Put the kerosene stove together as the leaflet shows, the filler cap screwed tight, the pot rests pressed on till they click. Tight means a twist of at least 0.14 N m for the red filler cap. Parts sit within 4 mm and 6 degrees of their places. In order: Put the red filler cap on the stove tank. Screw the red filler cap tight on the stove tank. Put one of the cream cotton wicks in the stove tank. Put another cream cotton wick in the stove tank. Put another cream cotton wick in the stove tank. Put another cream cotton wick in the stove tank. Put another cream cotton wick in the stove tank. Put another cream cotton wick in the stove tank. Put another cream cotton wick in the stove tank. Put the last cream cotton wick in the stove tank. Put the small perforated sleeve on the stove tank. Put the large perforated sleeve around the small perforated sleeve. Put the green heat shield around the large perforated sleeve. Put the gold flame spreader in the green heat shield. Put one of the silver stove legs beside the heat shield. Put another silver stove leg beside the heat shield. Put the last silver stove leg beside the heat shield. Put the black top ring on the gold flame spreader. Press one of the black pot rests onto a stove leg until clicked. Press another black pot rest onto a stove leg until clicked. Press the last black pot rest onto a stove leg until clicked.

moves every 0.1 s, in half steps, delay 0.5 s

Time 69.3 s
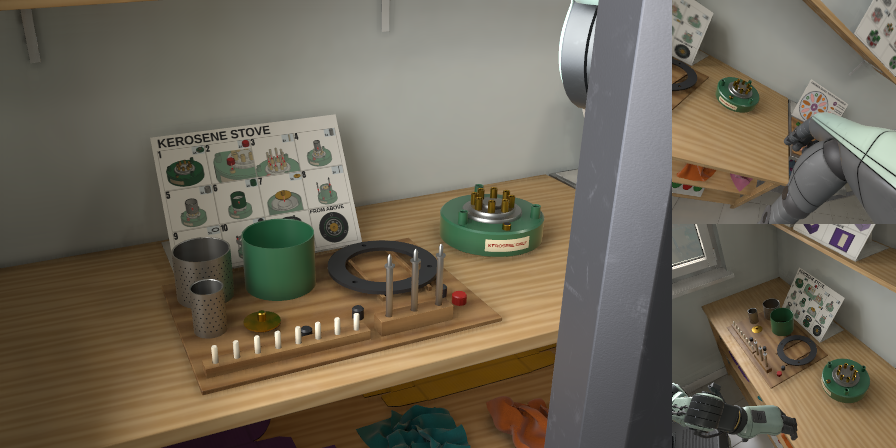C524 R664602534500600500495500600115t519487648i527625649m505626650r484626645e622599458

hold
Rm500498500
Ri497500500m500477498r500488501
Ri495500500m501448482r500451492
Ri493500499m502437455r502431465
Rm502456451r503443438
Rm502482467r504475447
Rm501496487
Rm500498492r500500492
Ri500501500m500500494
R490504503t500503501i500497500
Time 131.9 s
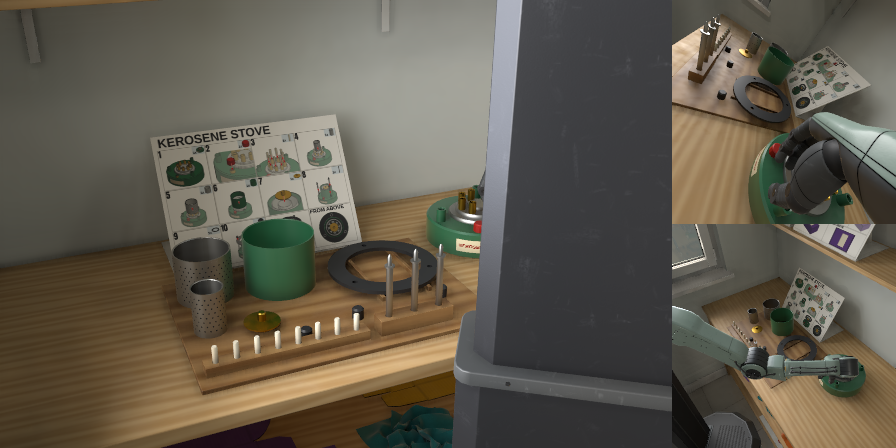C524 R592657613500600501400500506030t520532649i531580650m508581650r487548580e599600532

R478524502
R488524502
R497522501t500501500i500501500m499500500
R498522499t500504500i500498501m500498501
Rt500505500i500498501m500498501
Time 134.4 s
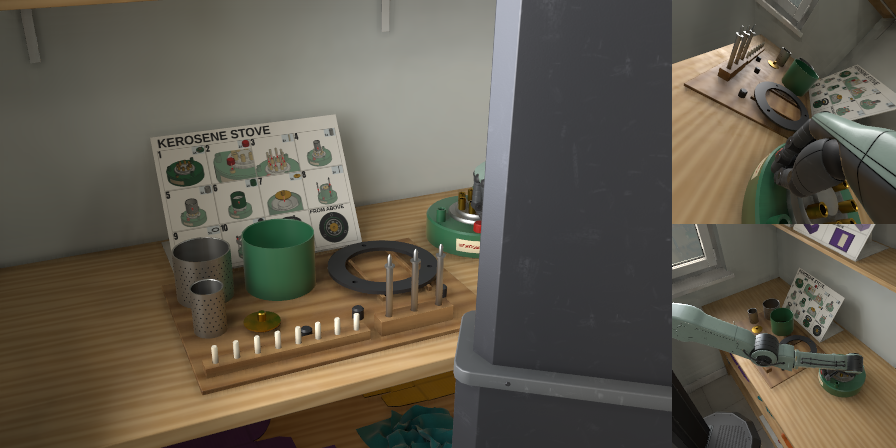C524 R586664614500600500401500484000t519552648i530561650m508561648r487548576e597586543

R463498491500486500500t500478502i501515501m500515502r500500506
R480500496i500513500m500513502
R494500500
hold
hold
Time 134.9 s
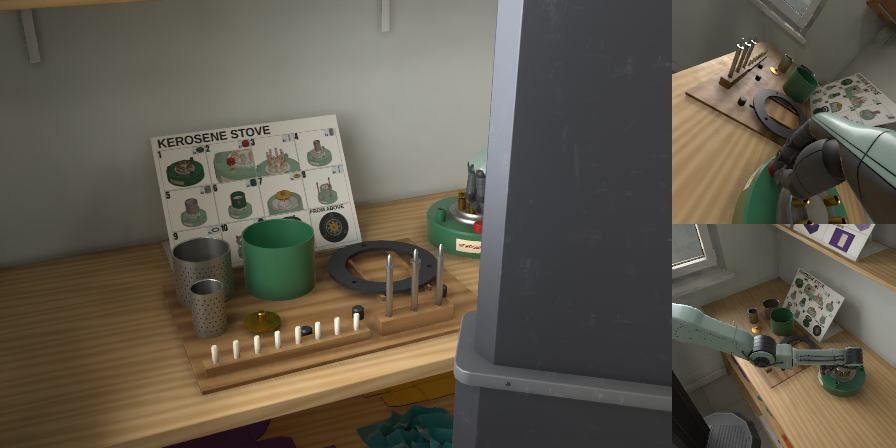C524 R581658613500600501403500477000t520551647i531566650m508566648r487548575e594590541

R500514500t500501500i500499500m500499500
R500528500t500501500
R501532498
R503526499
hold
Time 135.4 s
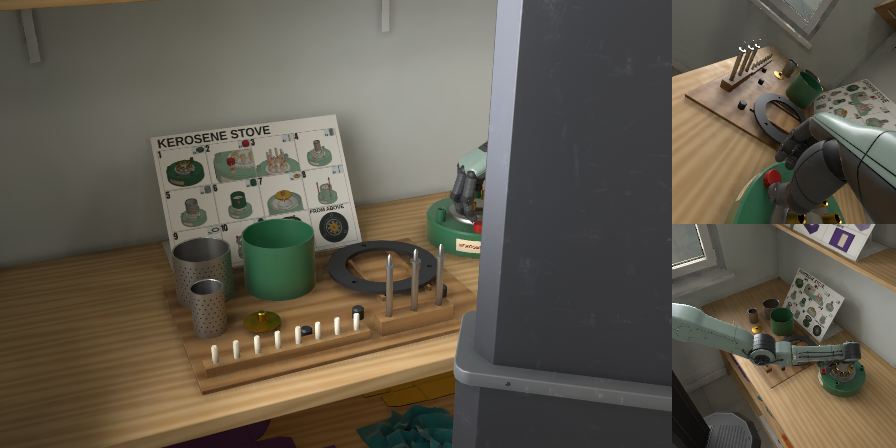C524 R577658612500600500404500473032t520530649i531582650m508582650r487548580e591591541

R500502500
hold
Rt500502500i500497500m500497500
Rt500506500i500494500m500494500
Ri500494500m500494500
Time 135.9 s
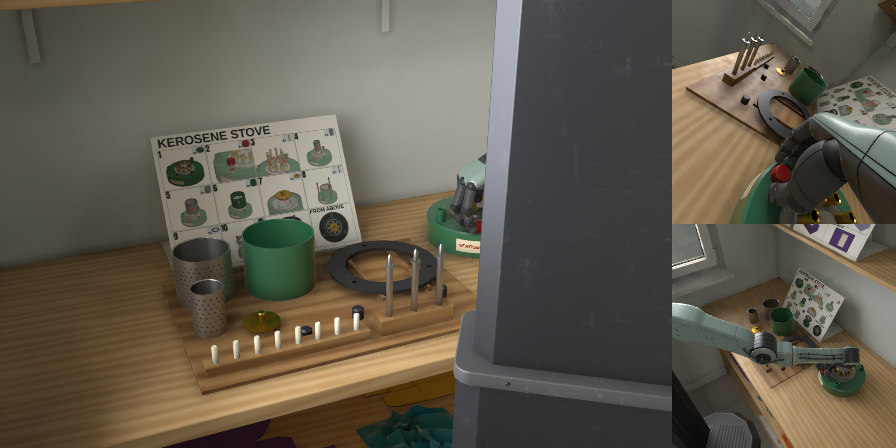C524 R577664612500600500404500473031t520531649i531581650m508581650r487548580e592589542

Rt500505500i500494500m500494500
R500500500t500500499i500494500m500499499
Rt500504499i499497499m500496498
Rt501512497i499496498m500493497r500500498
Rt501516496i499495498m500492497r500500496
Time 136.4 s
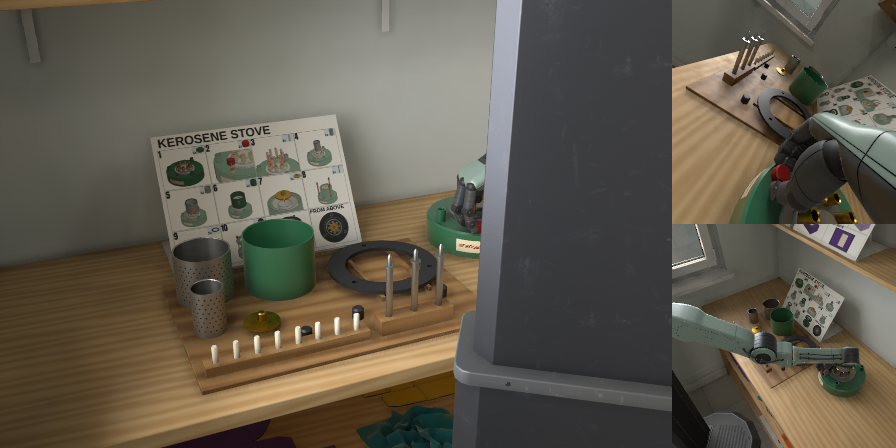C524 R577664612500600500404500473023t520535649i531577650m508578651r487548580e592589542

Ri499494498
Rr500500496
Rr500500497
Rr500500497
Rr500501497
R500500500500502500500
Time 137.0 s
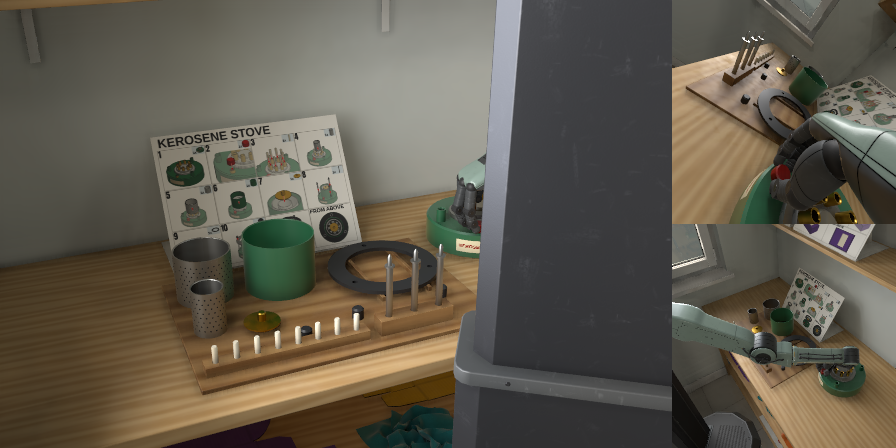C524 R577664612500600500404500473019t520536649i531574650m508576650r487549578e591589542

R499500502500518500500r500501497
R502500501500536500500
R500498500500546500500t501515496i499493498m499491497r500501497
R499500502500550500500t503516495i498492498m499489496
R501500503502552501500t505518494i498492497m499487495r500502499
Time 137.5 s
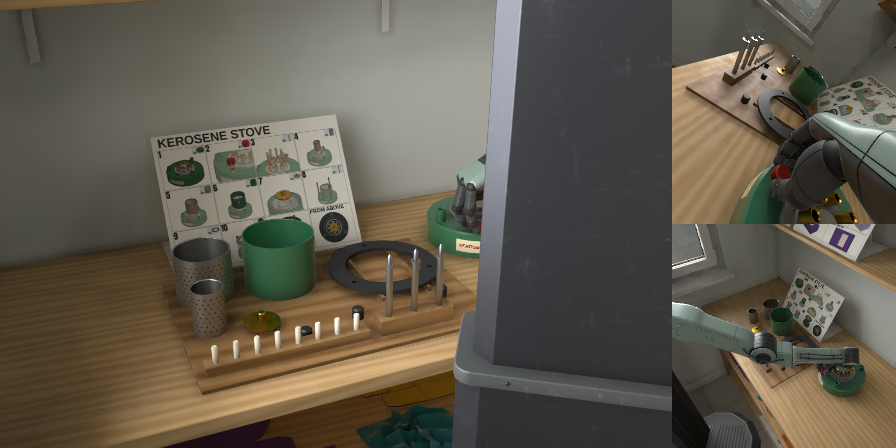C524 R577664612500600500404500473019t520537649i531574650m508576650r487549572e592589542

R502500501500554500500t507518495
R500500500500554500500
R500498500502552501500t509518495i498494498
R502498501502552501500
R502500501500552500500
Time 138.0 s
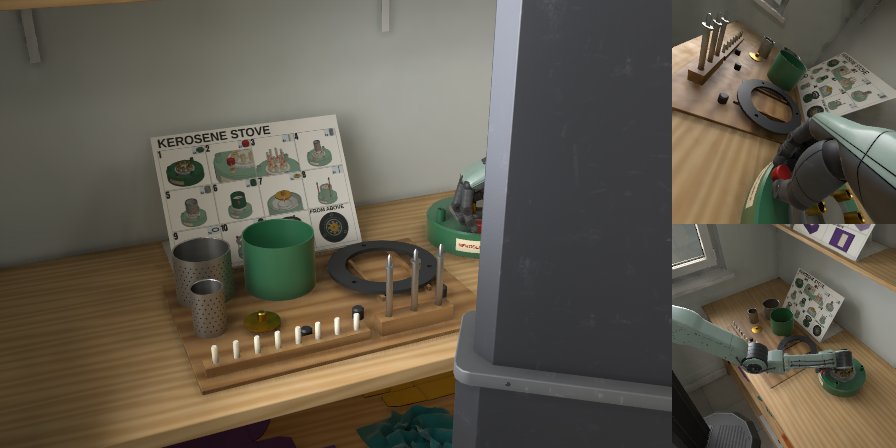C524 R577664612500600500400500505018t516538648i531572650m508577651r487551568e592602531

R502500501501536498500
R500500500501516498500m499485494
R502500501500504500500
hold
Rt504516495i500498499m499486494
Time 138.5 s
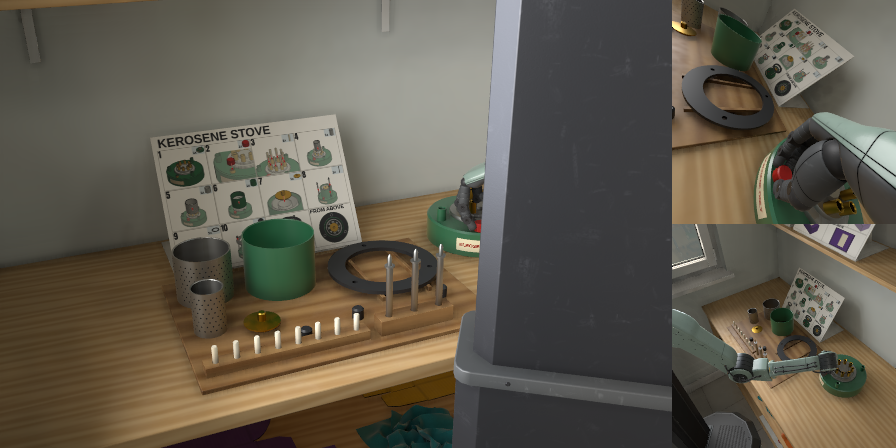C524 R577664612499600500415499552017t515538648i531571649m508578651r487552568e589616516

Rt502507498i500499500m500494498
R505498504t500499500i499500500m500500501
R505494509500496500500i500501500m500501500
R505492509500486500500
R503494508500466500500t500500499i500501499m500501499
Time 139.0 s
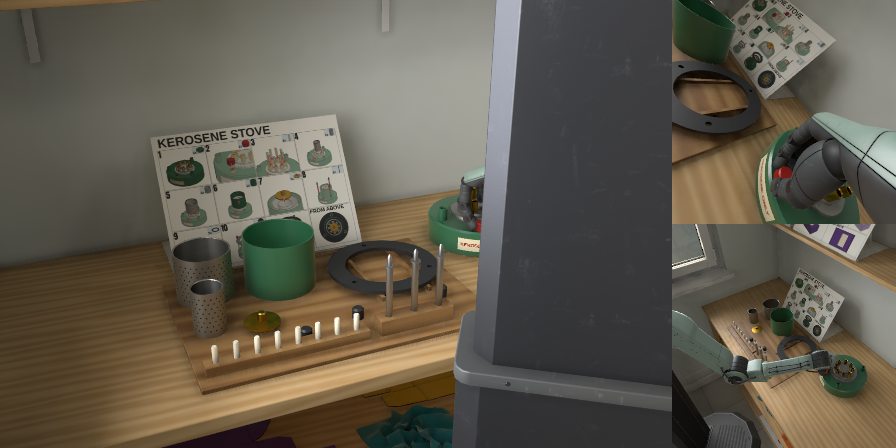C524 R577664612500600500424500565015t520539648i530569649m508578651r487552568e588619512

R502496505500442500500t499499500i499501500m500502500
R501498503500430500500t499496500i499506500m500505500r500499502
R501498503500432500500t499494500i500510501r500498506
R500498500500440500500i500510500m500502499r500497508
R499498497498444499500t500498500i501505500r500498508
R499500497498450499500i501500500m500499499r500499505
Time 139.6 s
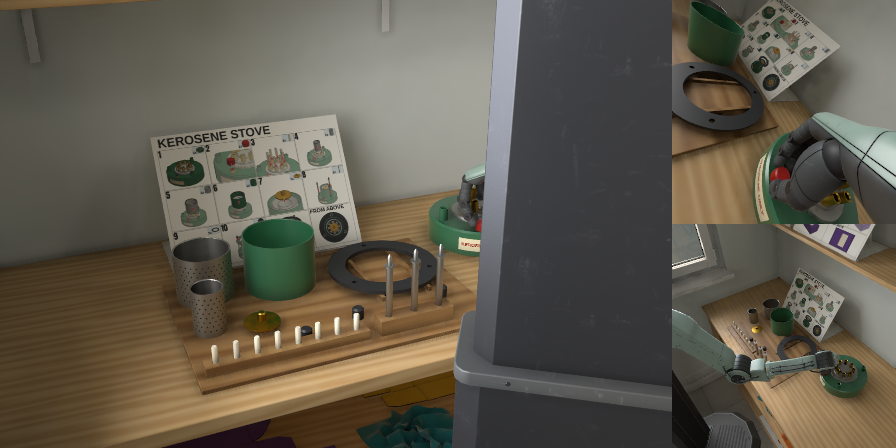C524 R578663613500600500417500555021t520535649i531572649m508579651r487552568e589616517

R500504500500460500500r500500503
R500508500500472500500
Rr500500501
hold
hold
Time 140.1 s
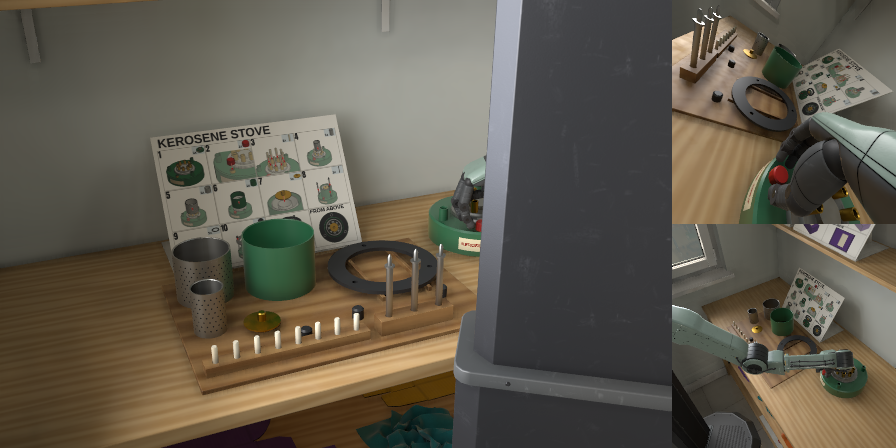C524 R578663613500600500400500499035t519529649i530584649m508584650r487549576e592599535

Rt500503500i500498500m500497500
Rt500505500i500496500m500495500
Ri500496500m500495500
Rt500504500i500496500m500495500
Rt500499500i500496500m500495500
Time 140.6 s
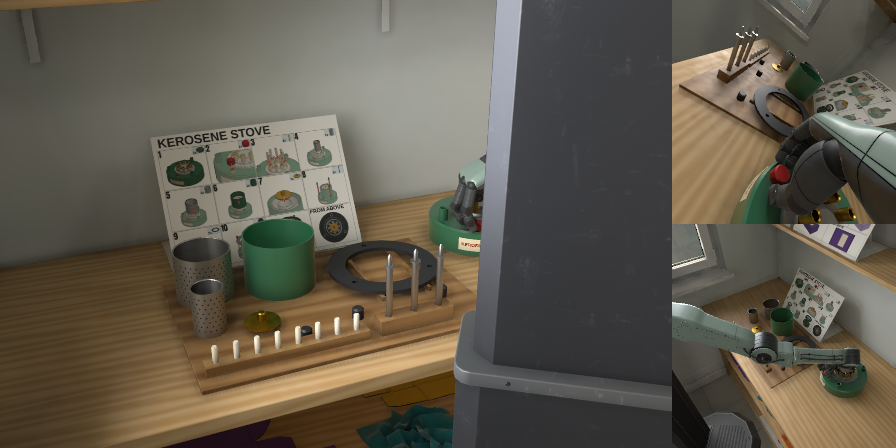C524 R578664613500600500403500477034t519529649i531582650m508583650r487549579e592588543

Rt500499500i500496500m500495500
Ri500496500m499500500
Ri500496500m500501500
R500500500i500496500
Rt500504499i499499499m500498499
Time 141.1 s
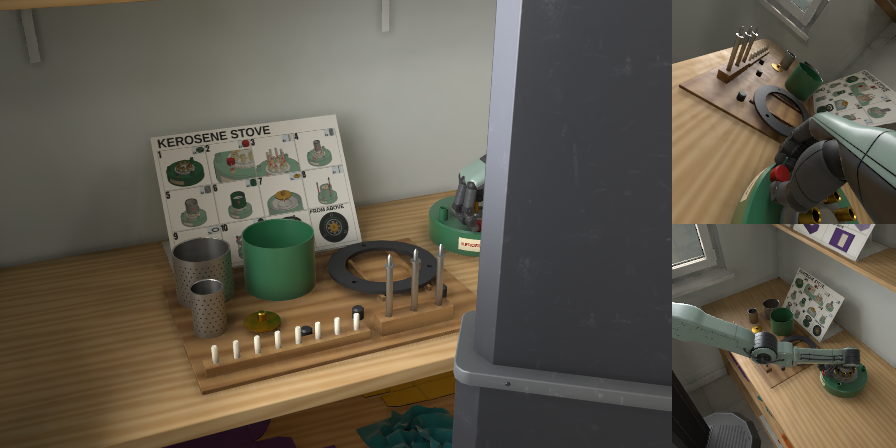C524 R578664613500600500403500478024t520534649i531578650m508577650r487549579e592588542

Rt501509498i499497499m500495498r500500498
Rt501510498r500500496
Rt501511498i499495499m500495499
R500500500500506500500t501513497i499494498m499494498r500500497
R500500500500522500500r500500497
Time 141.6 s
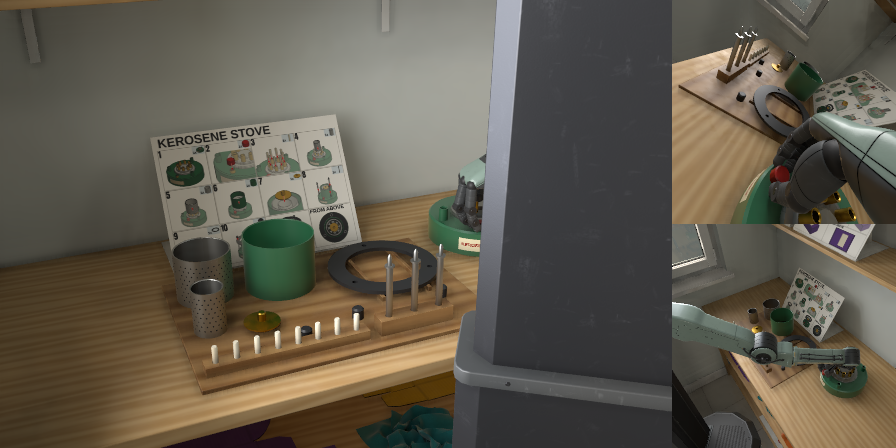C524 R578664613500600500403500478022t519533649i531572650m508575650r487549579e592588542

R500498500500534500500t501513497i499493498m500493498r500500497
R500498500500538500500t502514497i499493498r500501497
R500500500500540500500m500492497r500501497
R500500500502540501500t505516496i499493498m499490496r500501497
R500500500502534501500t507519495m499489496r500501497
R499500502500518500500t509520495i498493498m499488495
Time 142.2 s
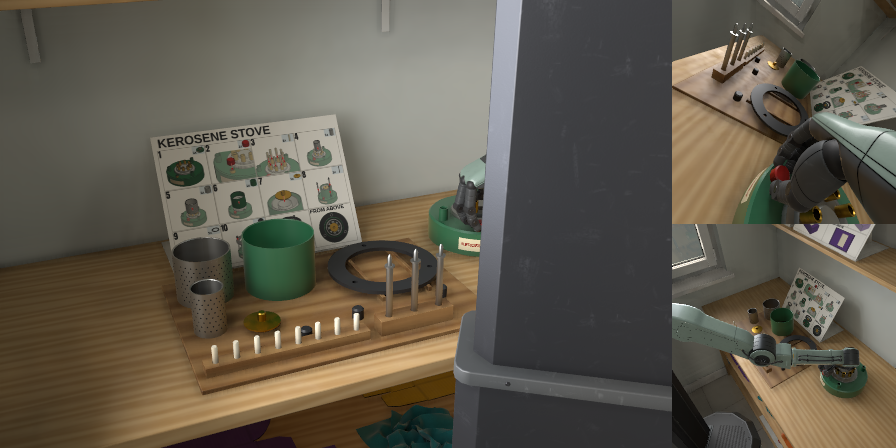C524 R578664613500600500401500485019t519535648i531572650m508574650r487549574e592592540

Ri498494498r500501498
Rr500501499
R501500503
Rt504512497i499497499m499492497
Rt501502500i500499500m500499500
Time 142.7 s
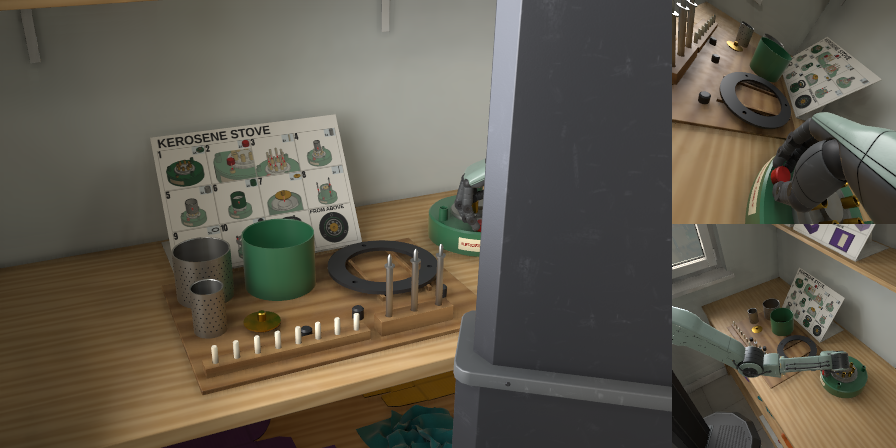C524 R578664613500600500402500520018t514535648i531570649m509575651r487550569e592606528

Rt500499500i500501500m500501500
hold
Rt500499500i500501500
Ri500501500m500501500
Rt500496500i500504500m500504500
Rt502494499i500510499m500506499r500498505
Rt502497500i499511500m500504499r500497508
Rt502500500i499506500m500501499r500497508
R501492498t501502500i499501500r500499506
R501474498t501502500r500500504
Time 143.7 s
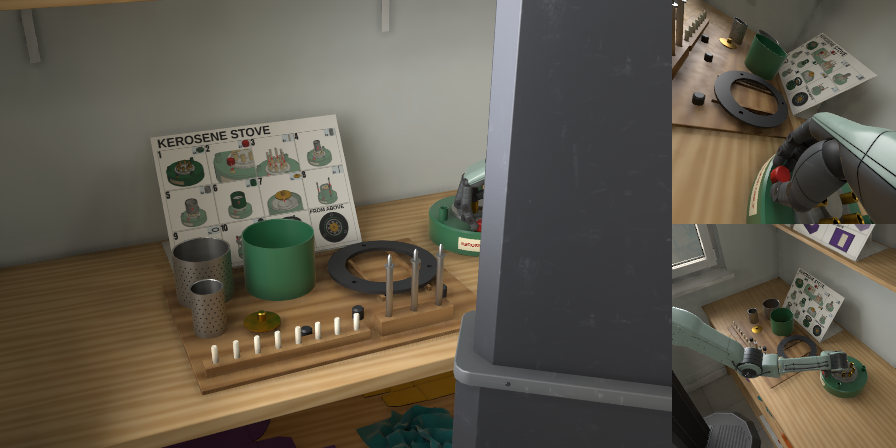C524 R578664613500600500402500522022t517533649i532572650m509577651r487551568e592606527

R500462500i500499500
R500464500
R498472499r500500501
hold
hold
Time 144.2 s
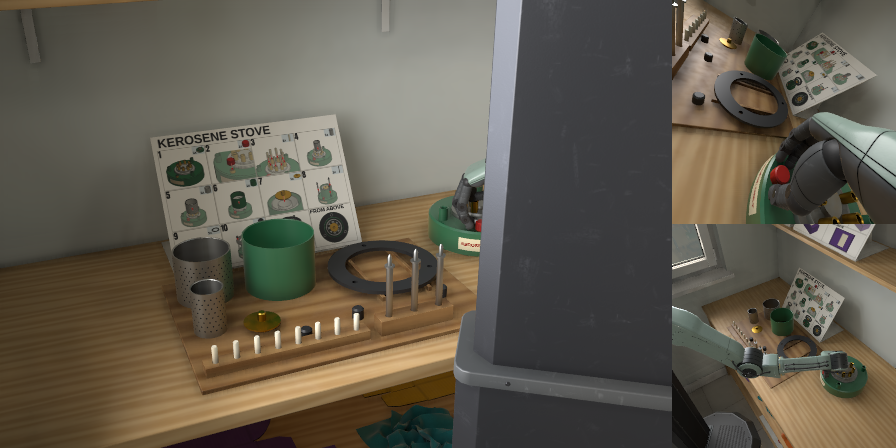C524 R578663613500600500402500522033t519530649i531582650m509582650r487548577e592606527

hold
hold
Ri500501501m499499500
Rt500492502i499510503m499492496
Rt500478503i496524503m498476477
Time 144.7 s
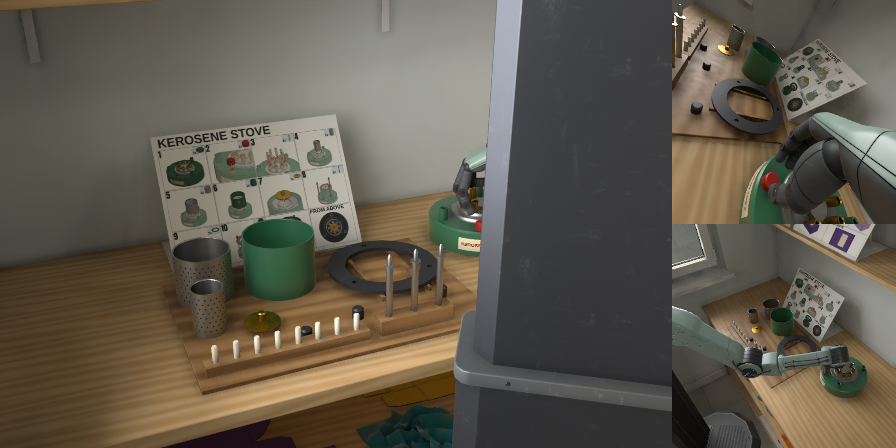C524 R578656613500600500402500522032t519531649i531581650m509582650r487548580e592606528

Rt500466500i492534499m499472457
Rt501467497i493530496m501483452
Rt500478496i493518496m501494470
Rm501499488
Ri498502499m500500494
Rt500499500m500501496
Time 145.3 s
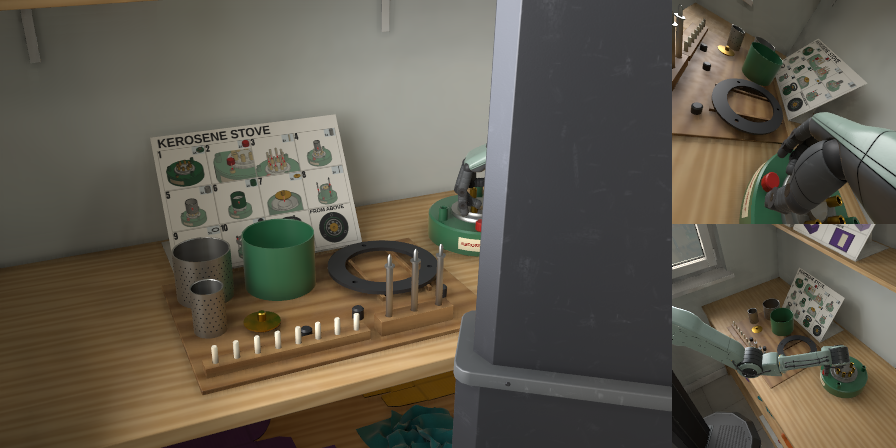C524 R578656613500600500402500522047t519515652i528600653m507562633r487548580e592606528

hold
hold
hold
hold
hold
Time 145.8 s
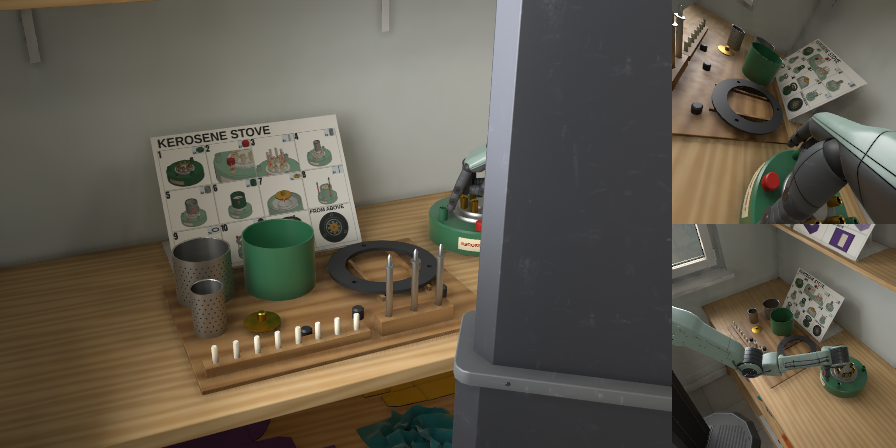C524 R578656613500600500402500522081t519487648i520624648m508552591r487548580e592606528

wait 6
R498498499500502500500t500502501i500498501
R488492493500504500500t500505501i500490502
R473486487500508500500t500508501i500487502
R450486475500514500500t500509500i500487500
R430490465500518500500t500510500i500490500
R415492459500520500500t500510500i500490500
R410490456500524500500t500510500i500490500
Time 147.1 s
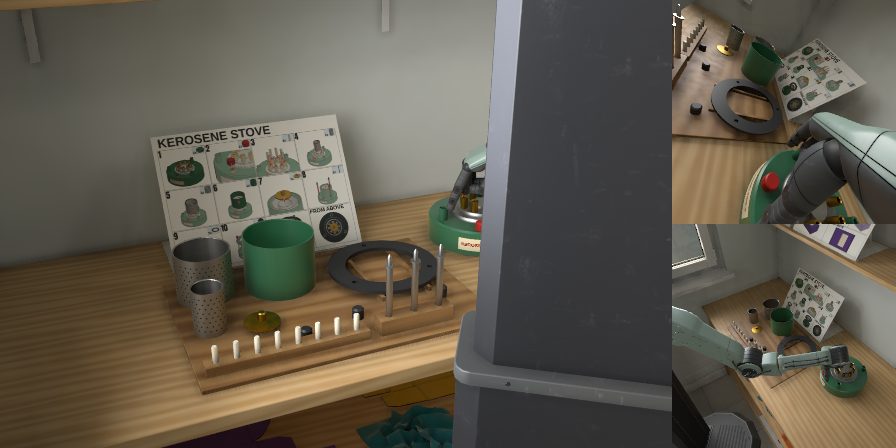C524 R578655613500600500403500523080t519489648i520624649m508552590r487548580e592606527

R408490456499524502500t500511500i500490500
R409490454499524502500t500511500i500490500
R411492448499524502500t500511500i500490500
R414494445500526500500t500510500i500489500
R419496439500526500500t500510500i500489500
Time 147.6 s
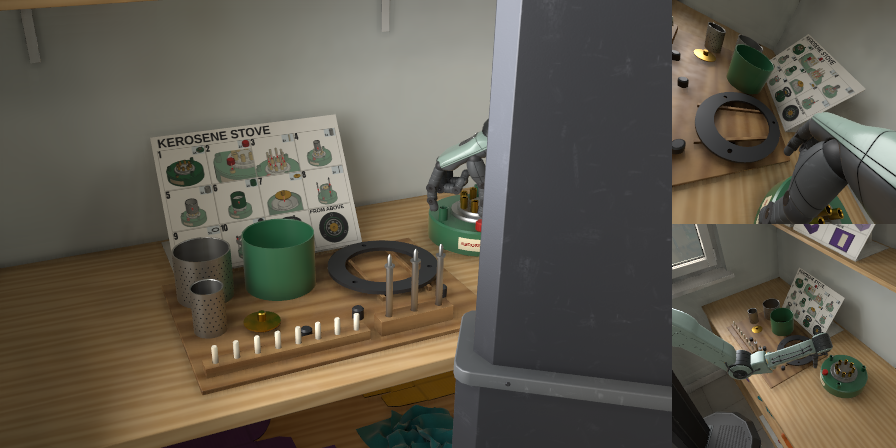C524 R560652605501600500408500538054t519504649i520603650m508552590r487548580e584616517

R424496432499526502500t500510500i501489500
R429498425499526502500t500510500i501494500
R432500423500526500500t500510500i501494500
R435500421500526500500t500500499i500497499
R435500421500526500500t501505499i501489498m500500498r500500498
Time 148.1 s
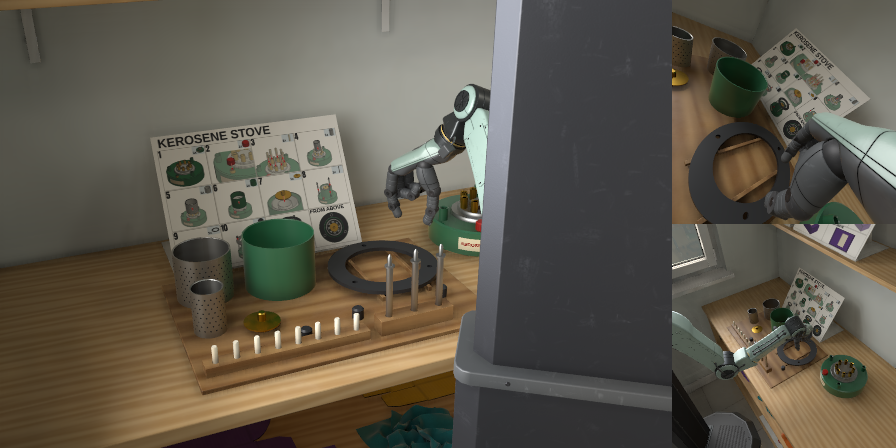C524 R536650591501600500420500560029t519521649i520586650m508552590r487548580e573626500

R436502420499526502500t500502500i500499500m500501500r500501500
R441504417499526502500r500500501
R457512411500524500500t499503501m500500501r500500501
R476520406500522500500t500505499i500495499m500500499r500500499
R498528406499520502500t500501500i499500500m500499500r499500500
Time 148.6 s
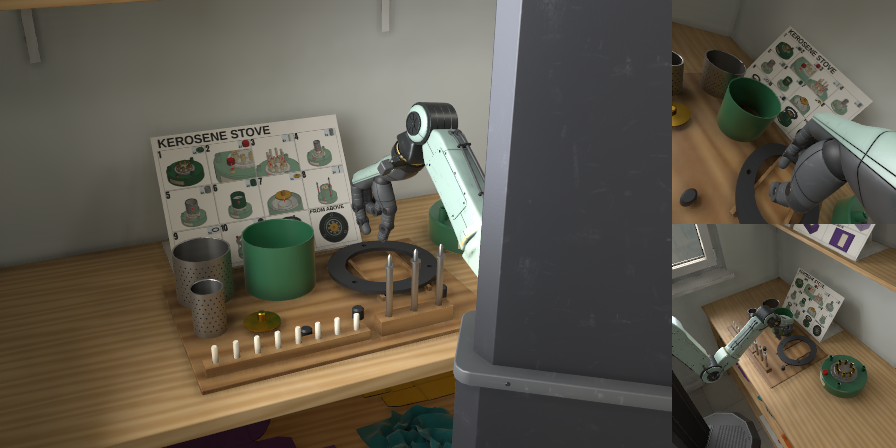C524 R516649570500600500438500578012t519532648i521575650m508552590r487548580e568632481

R515532411497516501500t500501500r500500501
R522534425497512501500t500499500m500500501r500500501
R518534440498508499500i500502500
R510534465498504499500
R503528486
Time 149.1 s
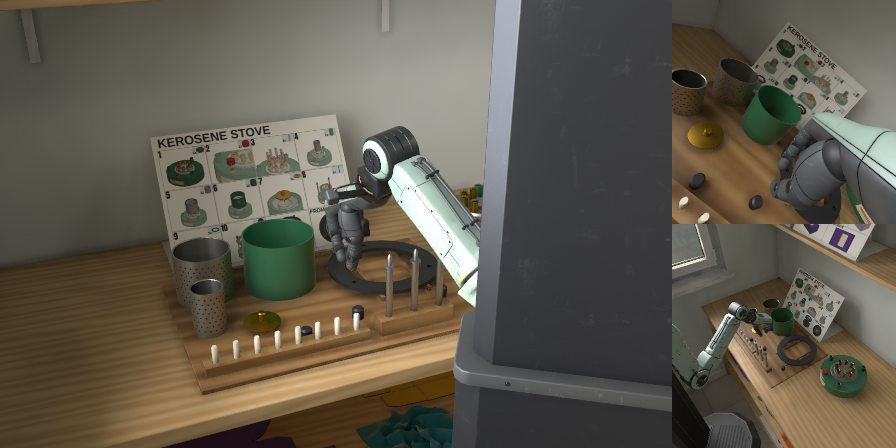C524 R505652545500600501458499591005t520538648i521572650m508553589r487549579e572635464

R501518498
hold
hold
hold
hold
